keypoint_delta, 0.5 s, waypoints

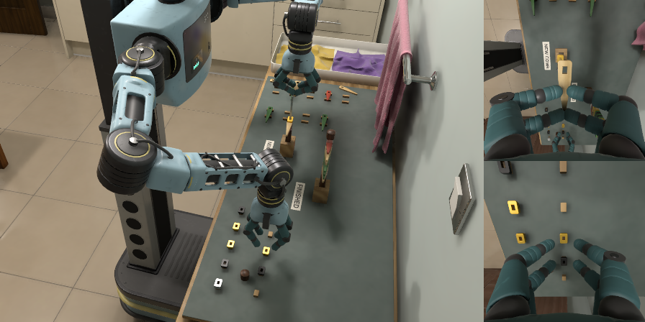R 74 894 741, 0 100 0, 98 0 -22, 26, tips 19 -21 131, 19 21 131, -19 21 131, -19 -21 131. L 156 725 1104, 1 100 0, 98 -1 -22, 4, tips 19 10 108, 19 -10 108, -19 -6 108, -19 6 108. Base. Camera 976, 1 66 75, 100 -2 0

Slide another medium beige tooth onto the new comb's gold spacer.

R497521487496501500505501498i500501500m500500500r500500500 L488512494495500501504500499t500500499i500501500m500503497r500497498 B500500500
